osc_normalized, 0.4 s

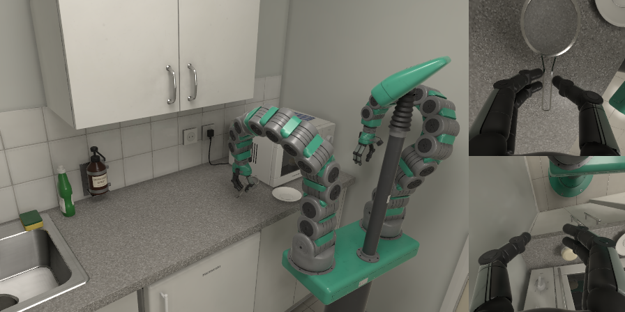R 270 -300 181, 0 0 -100, 0 100 0, 50, tips 0 -34 146, 12 33 147, -12 33 147. L 462 266 80, 10 -20 -98, -91 -42 -1, 14, tips 0 17 145, 12 -14 147, -12 -14 147. Camera -706 1106 870, 76 -51 -40, -54 -84 5

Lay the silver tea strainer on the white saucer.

[0.000, 0.000, 0.000, 0.000, 0.000, 0.000, 0.21, 0.000, 0.000, 0.000, 0.000, 0.000, 0.000, 0.000, 0.000, 0.000, -0.122, -0.135, 0.022, 0.001, 0.006, 0.437, 1.00, 0.000, 0.000, 0.000, 0.000, 0.000, 0.000, 0.000, 0.000, 0.000]
